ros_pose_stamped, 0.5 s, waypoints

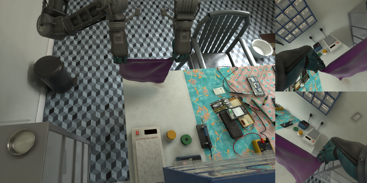R 464 -47 298, 1 1 -100, 100 0 1, 0, tips 15 47 125, 23 54 127, 2 47 126, -12 47 121. L 462 184 294, -1 0 -100, -100 1 1, 0, tips 12 -48 124, 22 -49 125, 1 -51 127, -12 -47 121. Base. Camera 861 -62 859, -40 10 -91, 10 99 7
right_pose: {position: {x: 0.4639, y: -0.0469, z: 0.2980}, orientation: {x: 0.707, y: 0.707, z: 0.006, w: 0.001}}
right_gripper: {position: 0.0000}
right_thumb: {thumb_x: 0.0147, thumb_y: 0.0467, thumb_z: 0.1246}
right_index: {index_x: 0.0231, index_y: 0.0543, index_z: 0.1268}
right_middle: {middle_x: 0.0023, middle_y: 0.0466, middle_z: 0.1256}
right_ring: {ring_x: -0.0124, ring_y: 0.0472, ring_z: 0.1214}
left_pose: {position: {x: 0.4617, y: 0.1840, z: 0.2944}, orientation: {x: 0.703, y: -0.711, z: -0.005, w: 0.002}}
left_gripper: {position: 0.0000}
left_thumb: {thumb_x: 0.0117, thumb_y: -0.0480, thumb_z: 0.1237}
left_index: {index_x: 0.0220, index_y: -0.0491, index_z: 0.1253}
left_middle: {middle_x: 0.0011, middle_y: -0.0507, middle_z: 0.1274}
left_ring: {ring_x: -0.0124, ring_y: -0.0467, ring_z: 0.1213}
base: {forward: 0.0000, left: 0.0000, turn_left: 0.000}

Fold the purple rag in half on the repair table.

right_pose: {position: {x: 0.4639, y: -0.0471, z: 0.2981}, orientation: {x: 0.707, y: 0.707, z: 0.005, w: 0.001}}
right_thumb: {thumb_x: 0.0187, thumb_y: 0.0764, thumb_z: 0.1108}
right_index: {index_x: 0.0190, index_y: 0.0310, index_z: 0.1163}
right_middle: {middle_x: 0.0047, middle_y: 0.0377, middle_z: 0.1210}
left_pose: {position: {x: 0.4618, y: 0.1843, z: 0.2944}, orientation: {x: 0.703, y: -0.711, z: -0.006, w: 0.001}}
left_gripper: {position: 0.0005}
left_thumb: {thumb_x: 0.0180, thumb_y: -0.0752, thumb_z: 0.1103}
left_index: {index_x: 0.0187, index_y: -0.0310, index_z: 0.1163}
left_middle: {middle_x: 0.0048, middle_y: -0.0383, middle_z: 0.1208}
